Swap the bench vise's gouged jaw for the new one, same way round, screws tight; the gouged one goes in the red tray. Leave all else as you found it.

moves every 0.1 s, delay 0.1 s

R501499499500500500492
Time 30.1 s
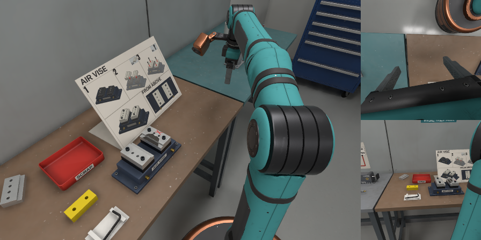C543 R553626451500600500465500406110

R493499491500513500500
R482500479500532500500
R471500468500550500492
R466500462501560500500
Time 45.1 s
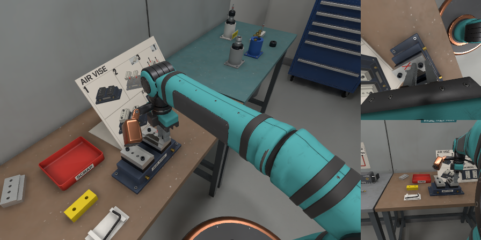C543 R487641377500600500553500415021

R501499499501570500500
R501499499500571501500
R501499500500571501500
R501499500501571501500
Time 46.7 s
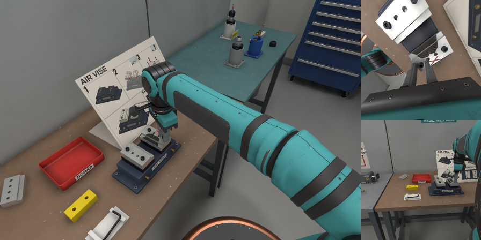C543 R487641377500600501458499591021

R500499499499542500500
R501499499499498499500
R501499499500458499500
R501499499500436499500
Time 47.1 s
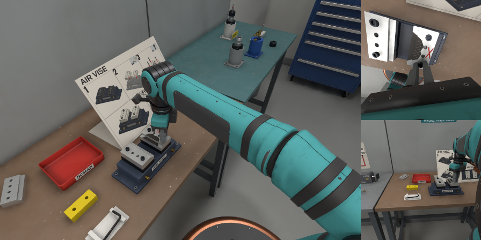C543 R487641378500600500511500599012

R501499499500430500500
R501499499500429500500
R501499499500429500500
R501499499500429500500
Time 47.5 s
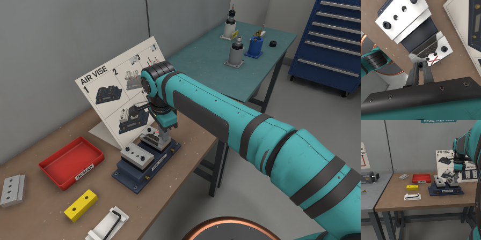C543 R487641378500600500448500586012

R501499498499428500500
R501499498499428500500
R501499498499428500500
R501499498499429500500
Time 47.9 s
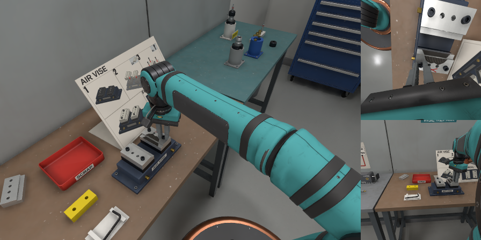C543 R487641378501600500401501511012

R501499498499429501500
R501499498499429500500
R501499498499429500500
R502499498499429500500
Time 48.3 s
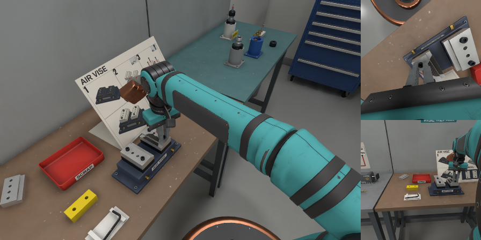C543 R487641378500600501424501435012

R502499499499428500500
R502499499499428500500
R502499499499428500500
R502499499499429499500
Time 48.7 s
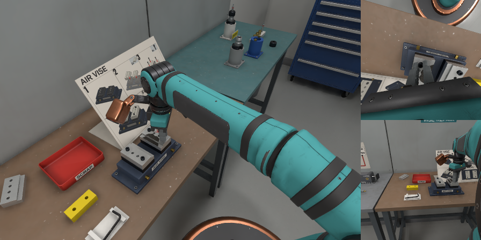C543 R487641378500600501496501400012

R502499499499429499500
R502499499499429499500
R502499499499429499500
R502499499500429499500
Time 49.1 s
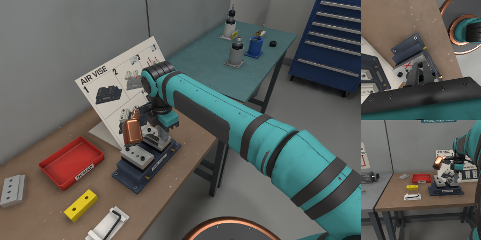C543 R487641377500600501562501422012

R502499499500429499500
R501499499500429499500
R501499499500435499500
R501499499500456499500
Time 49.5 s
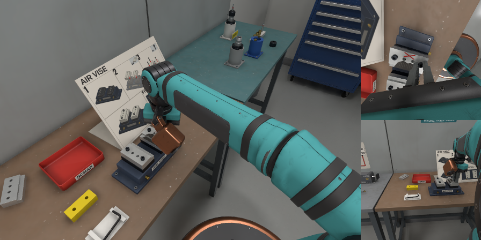C543 R487641377499600500600501502012

R501499499500478499500
hold
hold
hold
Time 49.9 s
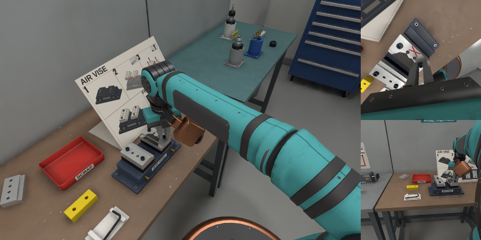C543 R487641377500600500592500539012

R501499499500522500514
R501499499500545500509
R501499500500564500500
R501499500500570500500
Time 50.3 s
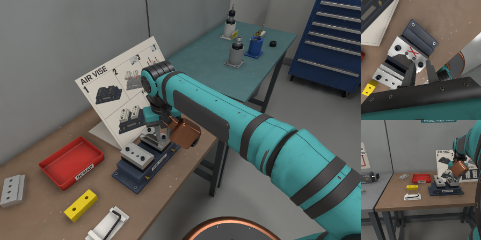C543 R487641377500600500596500529026

R501499500500571500500
R501499500500571500500
R501499499501571501500
R501499499501571501500
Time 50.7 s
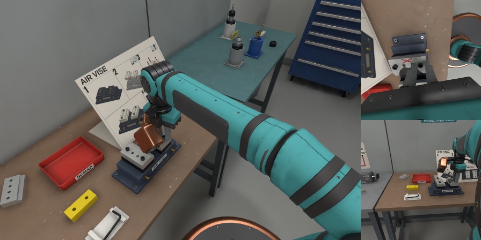C543 R487641377501600500588499453021

R501499499501570501500
R501499500500570501500
R501499500500570500500
R501499500500571500500
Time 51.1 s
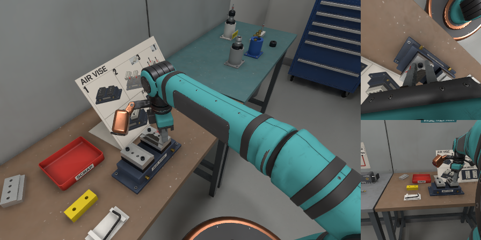C543 R487641377500600500516500401021

R500499499501571500500
R500499499501571500500
R501499499501571500500
R501499499501571500500
